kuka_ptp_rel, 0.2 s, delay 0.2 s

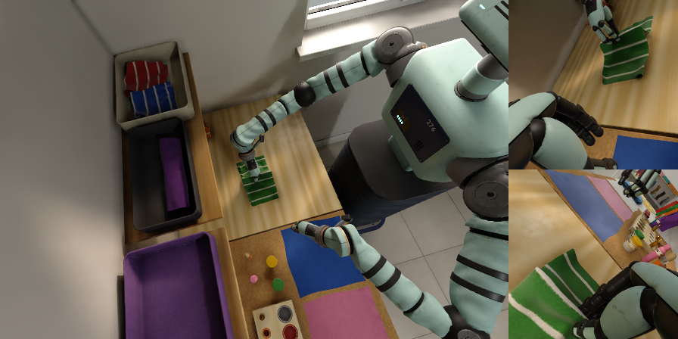R joints 52 21 -32 52 105 -91 -50, 540 -102 55, 0 0 -100, -8 100 0, 4, tips 12 27 106, 18 44 106, 4 43 105. L joints 39 62 -52 121 63 -63 47, 428 171 122, 0 0 -100, -80 61 0, 26, tips 13 -20 104, 18 -59 105, 3 -59 105. Torso joints 299. Base. Camera 572 258 955, -3 -40 -92, -97 23 -7

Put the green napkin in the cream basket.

R: PTP_REL {A1 0.21, A2 1.16, A3 -0.04, A4 2.71, A5 1.03, A6 -1.34, A7 2.71}
R: GRIP(0.0)
L: GRIP(26.8)
